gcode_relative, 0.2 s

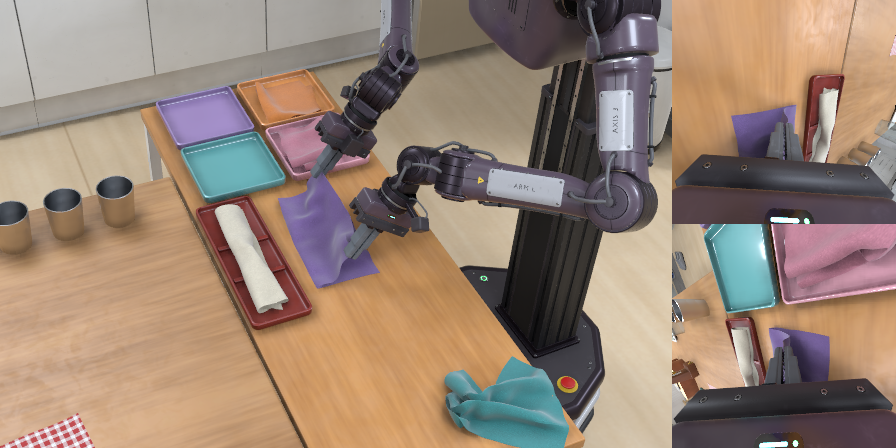R 417 -123 73, 57 -6 -82, -82 8 -57, 2. L 448 100 64, 57 -6 -82, 82 -9 57, 2. Base. Camera 1067 1300 1339, -33 -67 -67, -91 42 3

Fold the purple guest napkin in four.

T1 G91 G1 X-8.9 Y2.0 Z-12.1 A0.0 B-0.4 C0.0 S0.4
T2 G91 G1 X-6.9 Y0.9 Z-10.3 A0.0 B-0.3 C0.2 S3.3
